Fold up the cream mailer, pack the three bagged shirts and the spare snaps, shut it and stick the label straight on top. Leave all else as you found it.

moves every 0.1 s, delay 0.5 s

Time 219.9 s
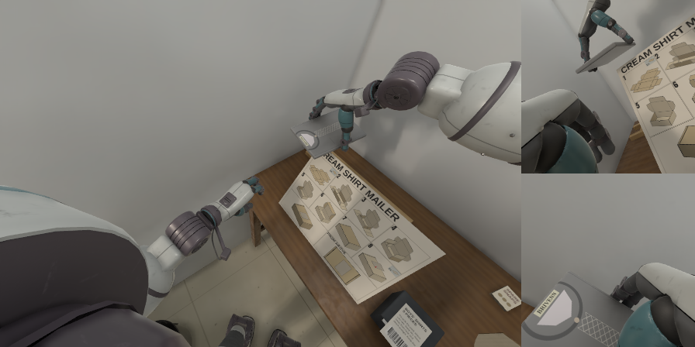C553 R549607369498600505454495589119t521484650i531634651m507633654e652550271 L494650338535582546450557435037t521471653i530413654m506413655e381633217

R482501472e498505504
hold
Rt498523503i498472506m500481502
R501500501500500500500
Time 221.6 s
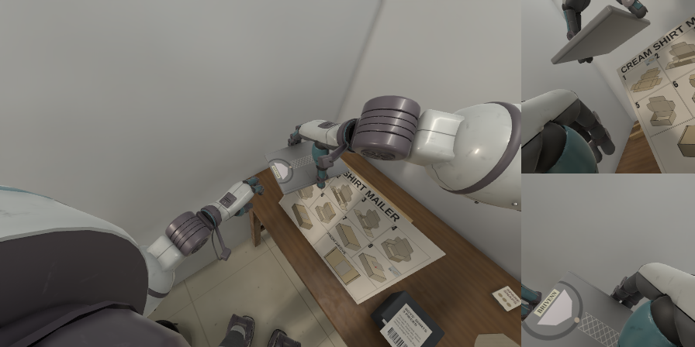C553 R532607344497600506461493592119t521483650i530634651m506633654e651554271 L494650338535582546450557435037t521471653i530413654m506413655e381633217

B488493468
Rt498522503i499471506m500481502 B484491457
B480489447
B477488438
B474487430
B472486425
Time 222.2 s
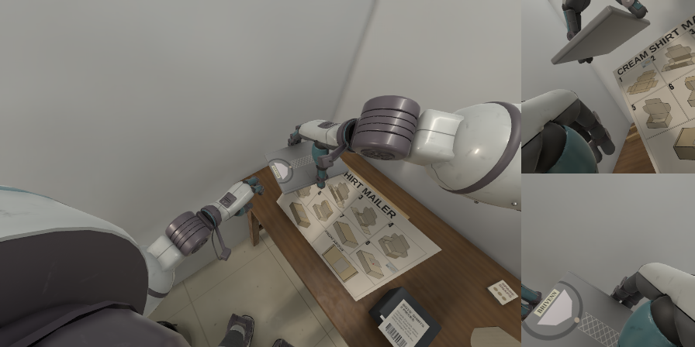C553 R532608344497600506461494592119t521483650i530634651m506633654e652554268 L494651338535582546450557435037t521471653i530413654m506413655e382633217

B470485420
B469485418
B469485416
B469485417
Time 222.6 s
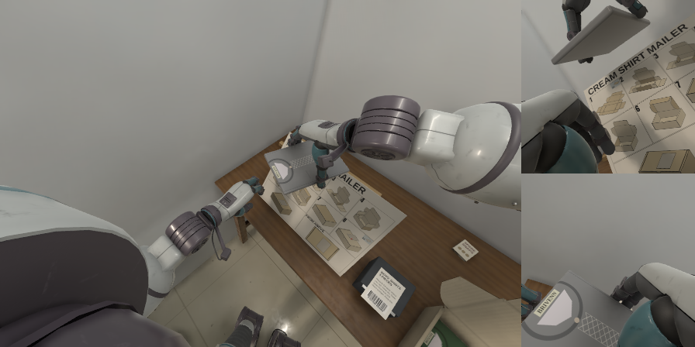C553 R532607344497600506461493592119t521483650i530634651m506633654e651554271 L494650338535582546450557435037t521471653i530413654m506413655e381633217

B470485418
B471486422
B473487427
B476487434
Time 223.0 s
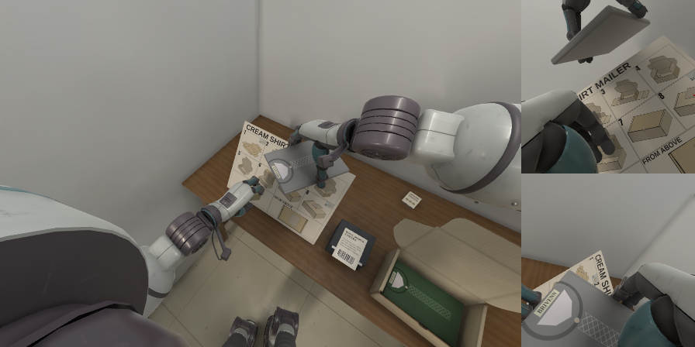C553 R532607344497600506461493592119t521483650i530634651m506633654e651554271 L494650338534582546450557435037t521471653i530413654m506413655e381633217

B479489442
B482490452
B486492462
B490494472
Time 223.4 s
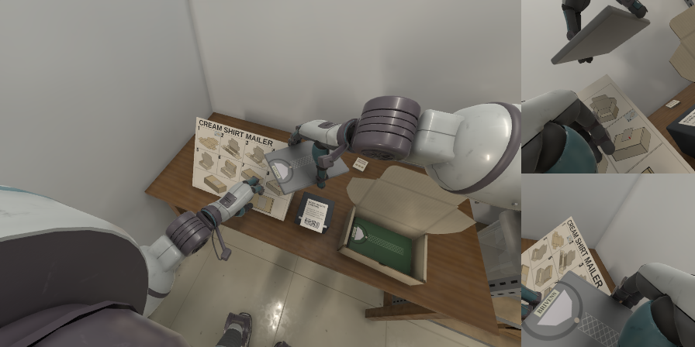C553 R532607344497600506461493592119t521483650i530633651m506633654e651554271 L494650339534582546450557435037t521471653i530413654m506413655e381634217

Ri499470506m500481502 B494497483
hold
hold
hold
